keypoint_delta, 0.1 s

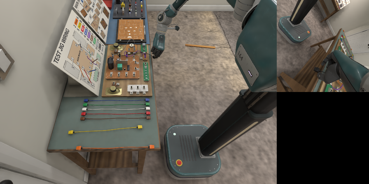R 122 752 829, -33 94 8, 10 12 -99, 15, tips 15 26 125, 15 68 126, 7 44 74, -10 40 66, -22 39 59. Base. Camera 1550, 1 82 57, 100 -1 0

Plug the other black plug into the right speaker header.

R499505499499499507499501498t500501500i500499500m500500500r500500500l500500500 B500500500
